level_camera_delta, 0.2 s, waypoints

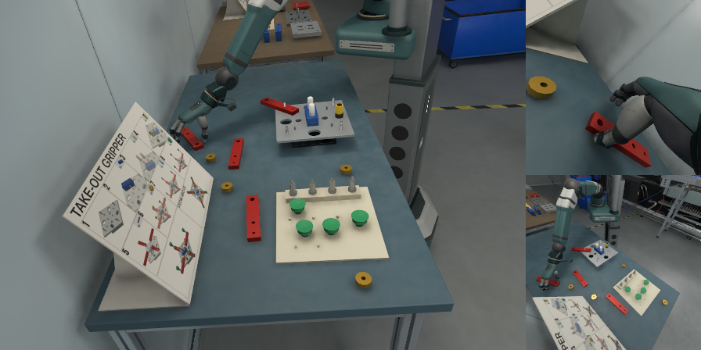R -309 615 1051, -25 96 -13, -86 -28 -42, 71, tips 16 3 124, 24 89 126, 6 90 125. Base. Camera 642, -7 59 80, 99 11 0

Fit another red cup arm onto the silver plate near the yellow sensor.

R486501493501500498499t500501500i500500500m500500500 B500500500
